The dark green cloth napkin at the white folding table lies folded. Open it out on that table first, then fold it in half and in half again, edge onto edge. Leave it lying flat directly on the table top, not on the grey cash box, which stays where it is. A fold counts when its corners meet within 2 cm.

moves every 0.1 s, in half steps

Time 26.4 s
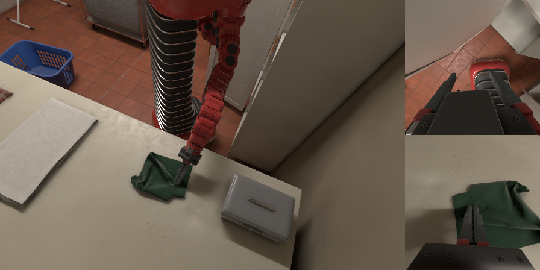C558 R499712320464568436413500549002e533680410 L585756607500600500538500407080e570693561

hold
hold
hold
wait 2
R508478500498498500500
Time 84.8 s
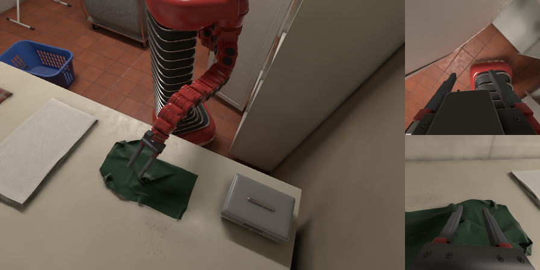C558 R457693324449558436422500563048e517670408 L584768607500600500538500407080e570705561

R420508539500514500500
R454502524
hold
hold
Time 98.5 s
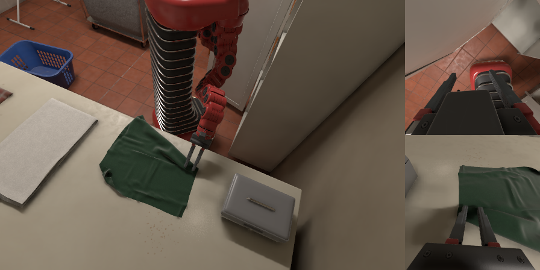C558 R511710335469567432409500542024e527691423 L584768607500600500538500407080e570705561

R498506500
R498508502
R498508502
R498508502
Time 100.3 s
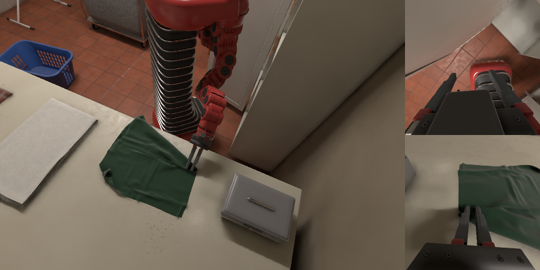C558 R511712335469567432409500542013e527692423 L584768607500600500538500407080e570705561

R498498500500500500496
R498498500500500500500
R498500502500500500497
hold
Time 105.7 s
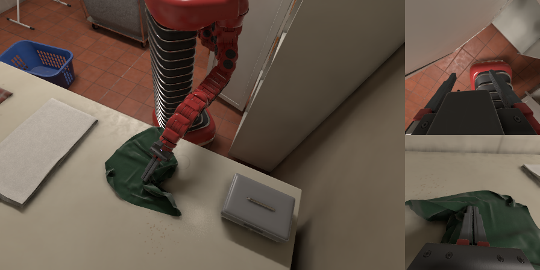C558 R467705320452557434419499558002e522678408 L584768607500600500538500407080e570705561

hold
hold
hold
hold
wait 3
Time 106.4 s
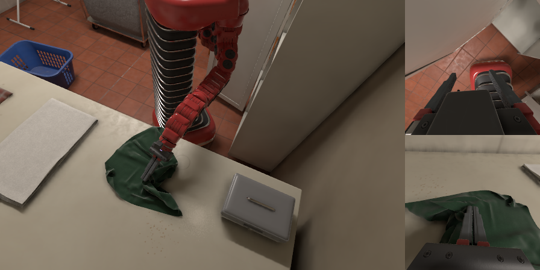C558 R467705320452557434419500558002e521679408 L584768607500600500538500407080e570705561

hold
hold
hold
hold
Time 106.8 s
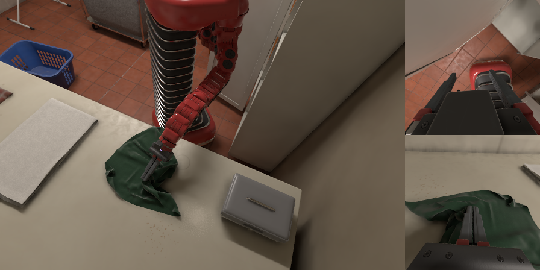C558 R467705320452557434419500558002e521679408 L584768607500600500538500407080e570705561

hold
R485498487495502503500
R473498471489502506500
R462498457485502507500
R457498452484502510500
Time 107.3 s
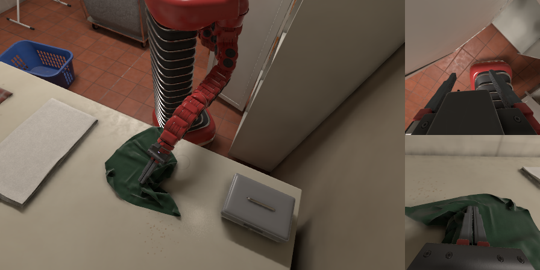C558 R464705316450554432419500559002e521677406 L584768607500600500538500407080e570705561

R457498452484500512500
R463494452484498512500
R474494465488498509500
hold
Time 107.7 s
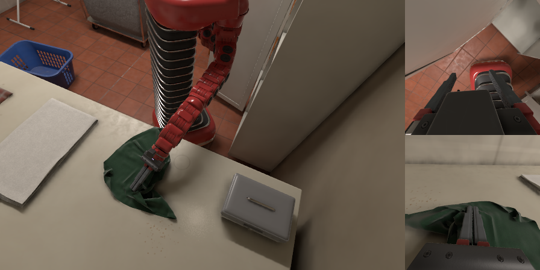C558 R458705309447545429420500560002e518672402 L584768607500600500538500407080e570705561

hold
hold
hold
R498498502
R503496504
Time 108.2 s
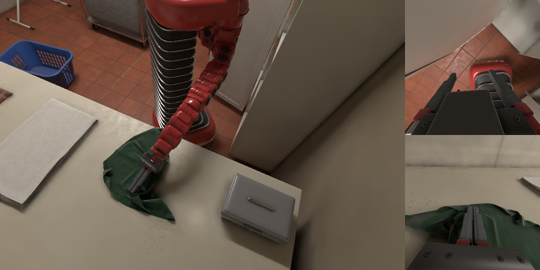C558 R458705308447544427419500559002e517672402 L584768607500600500538500407080e570705561

R519482510502498498500
R539466520504496497500e545482511
R557450529505494497500e557486519
R569442537507494496500e555504527
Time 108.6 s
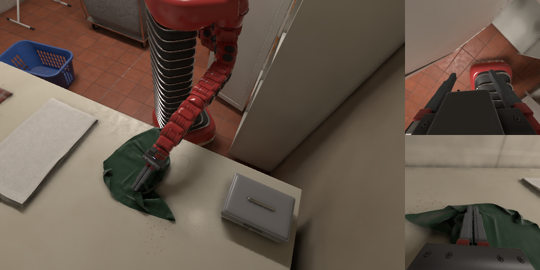C558 R462701310449545427418501558002e521670403 L584768607500600500538500407080e570705561

R578442541509494496500e545522531
R583448544509494496500
R587456545509492496500
R592466548507492496500
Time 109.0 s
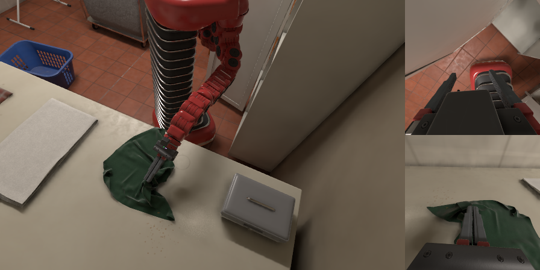C558 R473693316452549427417500555002e527674409 L584768607500600500538500407080e570705561

R594478550507490496500
R597486551507490496500
R597494551507492494500e492534540
R597500551507492494500e493526536
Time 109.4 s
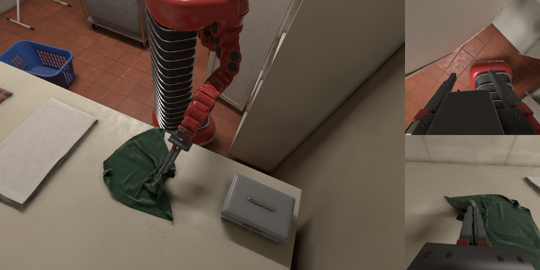C558 R488690324456552427414500551002e528680416 L584768607500600500538500407080e570705561

R595508552507492494500e491526537
R595518552509490494500e494520532
R592528548511490494500e501518522
R588542541513492493500e508522517
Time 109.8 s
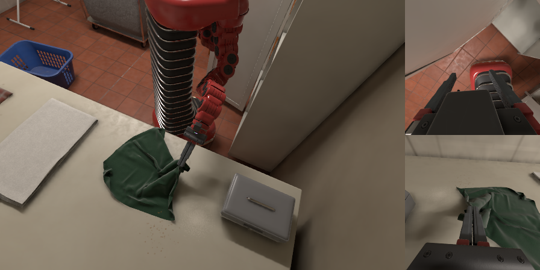C558 R503692331461555426412500547002e527684421 L584768607500600500538500407080e570705561

R576562531516492490500
R563578519518492490500
R542586506518494490500
R522580495517494492500
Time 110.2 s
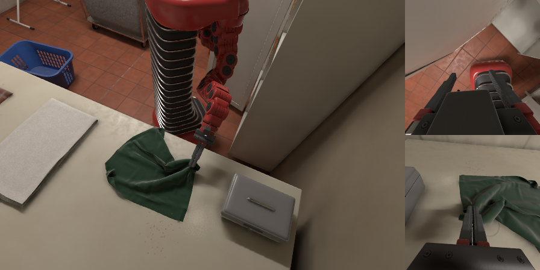C558 R514703334466563430410500544002e529688422 L585768607500600500538500407080e570705561

R507558492
R501534496507498496500
hold
hold
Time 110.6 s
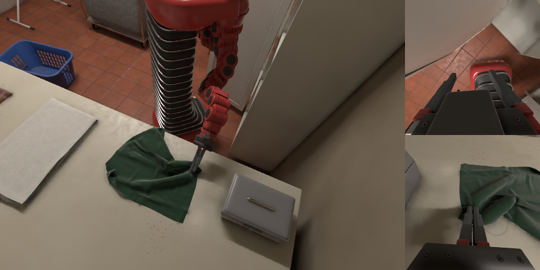C558 R515710333469567433409500542002e531690421 L584768607500600500538500407080e570705561

R498498500
hold
R498498500500500500532
hold
R498498502
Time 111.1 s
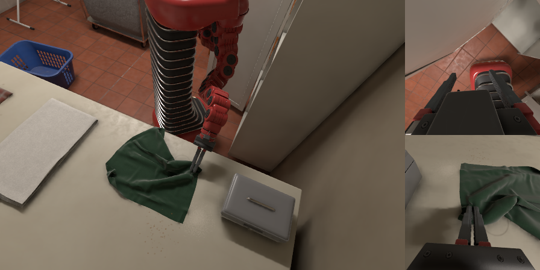C558 R515710333469567433409500542012e531690421 L584768607500600500538500407080e570705561

hold
hold
hold
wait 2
R504472507496502501540
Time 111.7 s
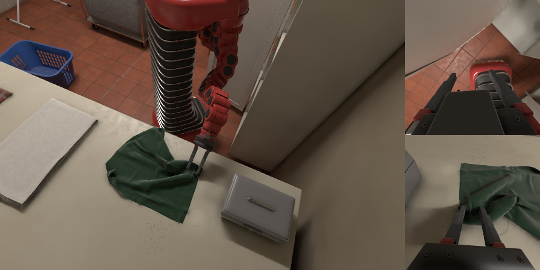C558 R515710333469567433409500542034e531690421 L584768607500600500538500407080e570705561

R509448512491506504540
R515432521485516507540
R517432525482526510540
R523434530480534512531
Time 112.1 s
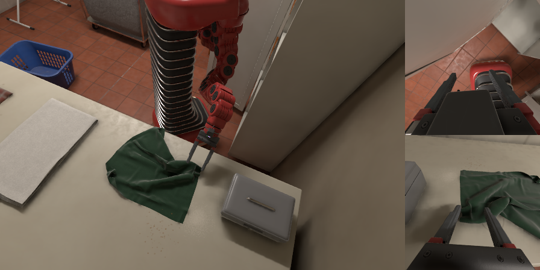C558 R517703336463562431412500548064e533688422 L584768607500600500538500407080e570705561

R525438532478536513500
R519454525484528510500
hold
R504486507
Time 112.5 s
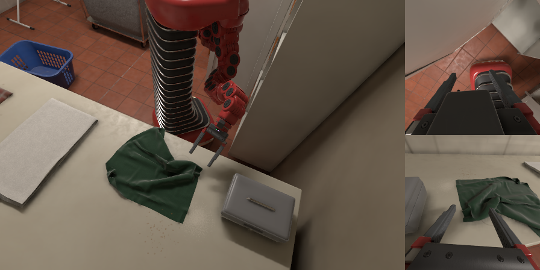C558 R520695339449553432420500560080e541687423 L585768607500600500538500407080e570705561

hold
hold
hold
R489502476502496500460
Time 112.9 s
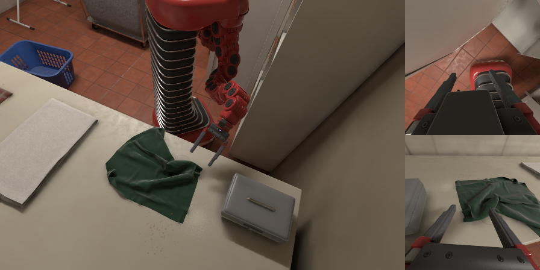C558 R521694340448553433421500561080e542687423 L585768607500600500538500407080e570705561

R481504449502490498460
R472506416504484497460
R466506397502478498460
R463510383502476498466
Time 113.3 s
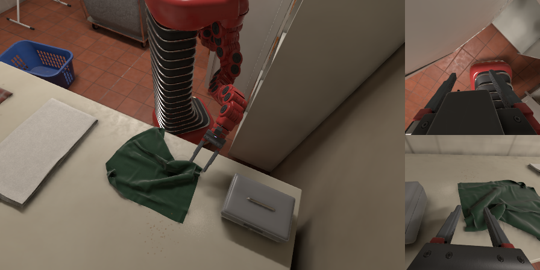C558 R517696329453555431418500557046e544684418 L585768607500600500538500407080e570705561

R460514378498474498500e519458437
R458522376494478501500e512460430
R456530378487482507500e500470433
R459534382483484508500e483476436
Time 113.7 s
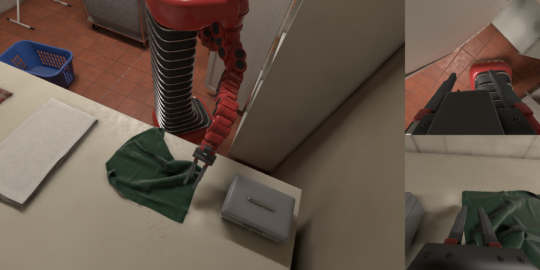C558 R510700311461555427412501547026e547677407 L585768607500600500538500407080e570705561

R463540393484484510500e467478441
R473548420489486506500e463474452
R485550448495488503500e466480466
R495540475e476490485
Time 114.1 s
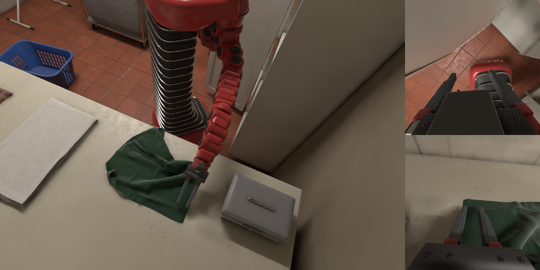C558 R505708297464550421409500542026e543673399 L584768607500600500538500408080e570704561

R500522490
hold
hold
hold
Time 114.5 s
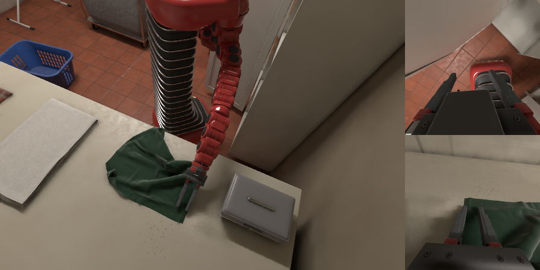C558 R506711295465549420408500540026e542673398 L585768607500600500538500407080e570704561

hold
R498498500
R498500500
R498504502
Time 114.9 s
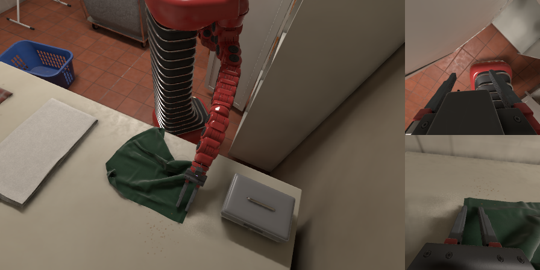C558 R506711295465550420408500540026e542672398 L584768607500600500538500407080e570704561

R496506503
R496508503
R498506502
R498506502
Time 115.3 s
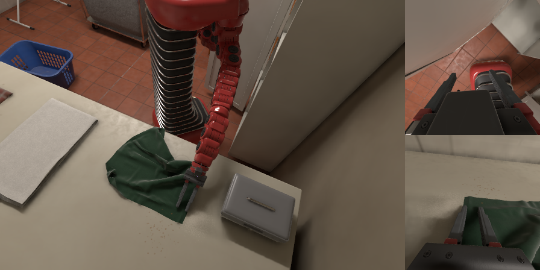C558 R505712295466549420408500540026e542673398 L584768607500600500538500407080e570704561

R498510502
R498512500
R498498502
hold
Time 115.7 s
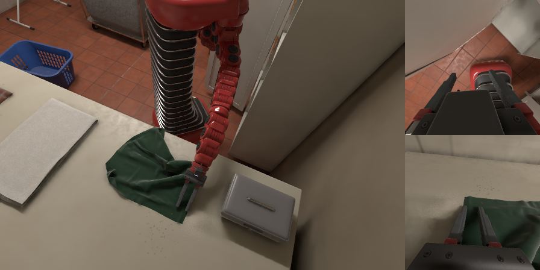C558 R506712295465549420408500540026e542674398 L584768607500600500538500407080e570704561

hold
hold
hold
hold
R498498500500500500494
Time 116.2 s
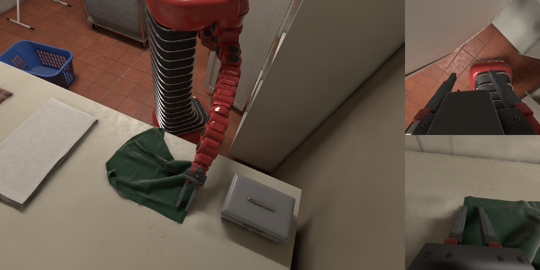C558 R506712295466549420408500540026e542673398 L584768607500600500538500407080e570704561

hold
hold
R496498503500500500494
hold
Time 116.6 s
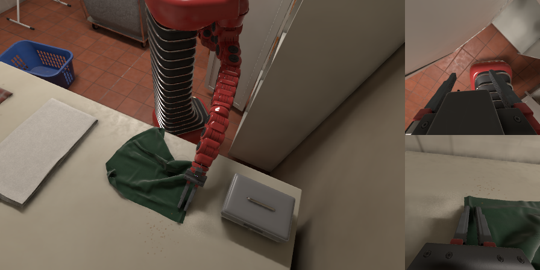C558 R506712295465549420408500540015e542673398 L584768607500600500538500407080e570704561

R496498503500500500495
hold
R498498502500500500497
hold
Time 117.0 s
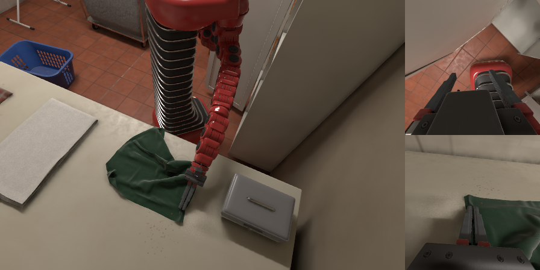C558 R505712295465549420408500540003e542673398 L584768607500600500538500407080e570704561

R500498502500500500497
hold
hold
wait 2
R496498501500500500504
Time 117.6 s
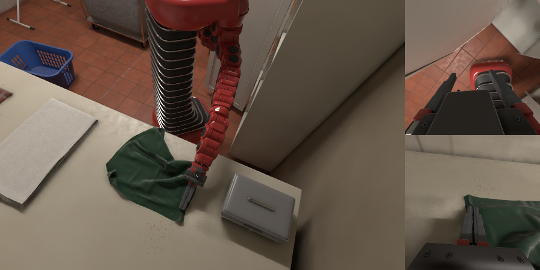C558 R506712295465549420408500540002e542673398 L584768607500600500538500407080e570704561

Re494512501
Re492522502
hold
R498496502e489532504
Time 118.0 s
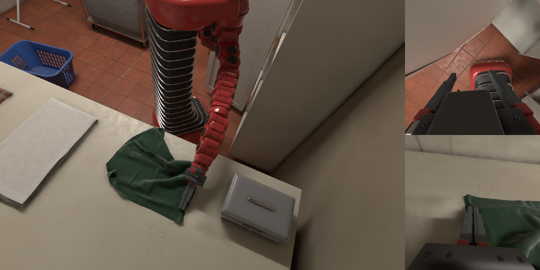C558 R505712295465549420408499540002e541676398 L584768607500600500538500407080e570704561

R497476507500500498500e483530508
R491450514
R487426527502502498500
R482410539502504498500
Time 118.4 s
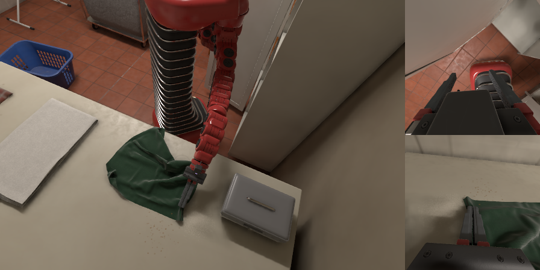C558 R505707297465550420408500540002e538680400 L584768607500600500538500407080e570704561

R477408548502506498500
R474410552500508500500
R470414560500508500500
R464418565500510500500
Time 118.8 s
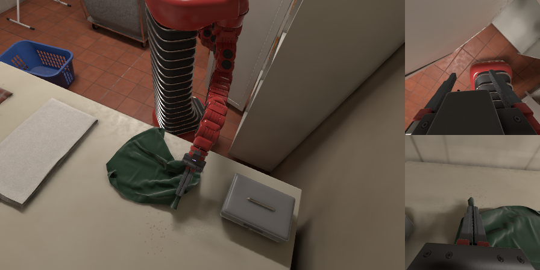C558 R501694304463550422410500543002e536679403 L584768607500600500538500407080e570704561

R457434576502512500500
R452452584504514497500
R447468591505516497500
R444478592505516497500
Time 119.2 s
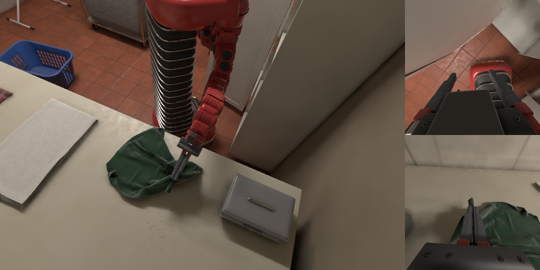C558 R495685316459551425413501549002e532679407 L584768607500600500538500407080e569704561

R442500592507516496500
R439520588509514496500
R443540579509514494500
R442554573509512494500
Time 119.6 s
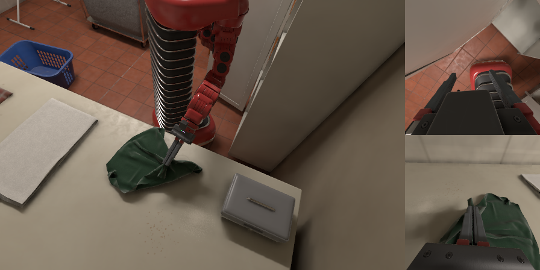C558 R487687330454554430417501555002e525683414 L584768607500600500538500407080e570704561

R446560566509510494500e448538546
R453560559509510494500e449532548
R466542542e461518539 Le500500500
R479524525
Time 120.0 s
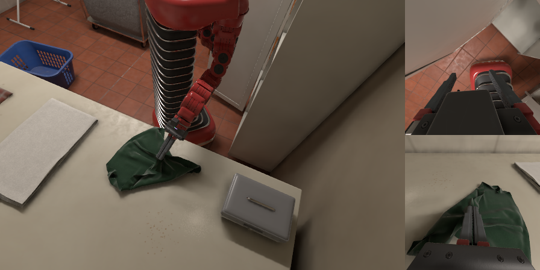C558 R480696339452559434419501559002e518688420 L584768607500600500538500407080e569704561

hold
hold
hold
hold
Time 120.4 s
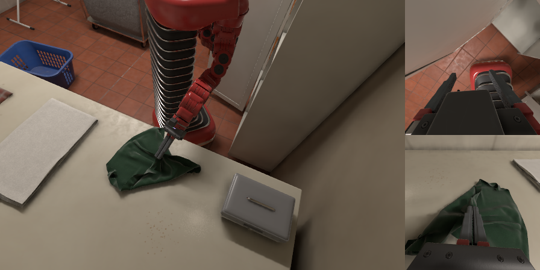C558 R479698340452559435420500560002e516689422 L584768607500600500538500407080e570704561

R511470504495500503500
R524442507489500508500
R537416509486498511500e512476510 Le500500500
R541402510482498514500e515468511 Le500498500
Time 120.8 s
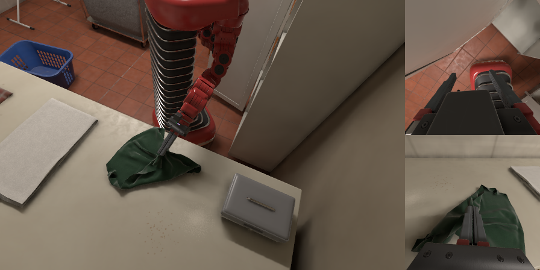C558 R482691341450555433420500560002e517687422 L584768607500600500538500407080e570704561

R545398511482498514500e514462509 Le500498498
R547392511482500514500e516456509
R551392508482498514500e521456504
R550392506482498512500e523456503
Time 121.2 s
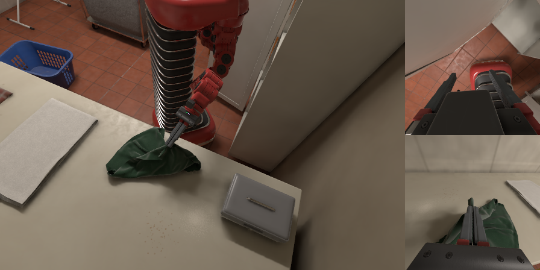C558 R490674342447543427419500559002e520681424 L584768607500600500538500407080e570704561

R551394501482496512500e527456501
R553392499482496512500
R554394497482494512500
R556394496482494512500
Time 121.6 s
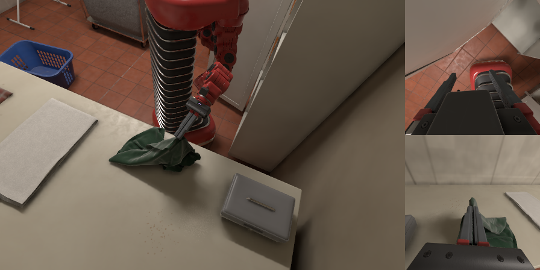C558 R498658342447533422418500557002e524674424 L584768607500600500538500407080e569704561

R554400495484494512500
R548410496484496510500
R532436497
R518464500
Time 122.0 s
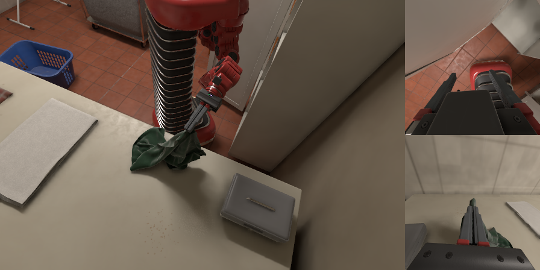C558 R505645341447525419416500555002e530669422 L585768607500600500538500407080e569704561

hold
hold
hold
R496498501
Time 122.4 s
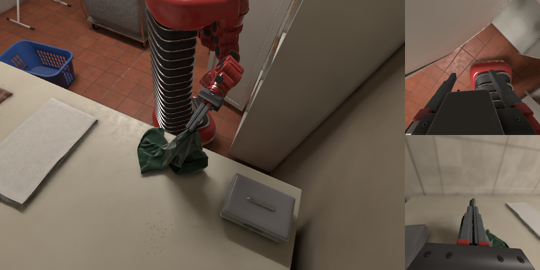C558 R506644341447524419416500555002e532668422 L584768607500600500538500407080e570704561

hold
hold
hold
hold
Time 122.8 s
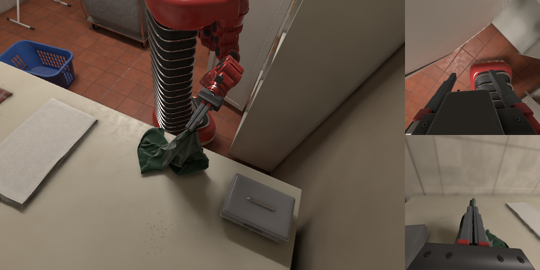C558 R506644341447524419416500555002e531668422 L584768607500600500538500407080e569704561

hold
hold
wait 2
R509482512496500503500
R521466524493500506500
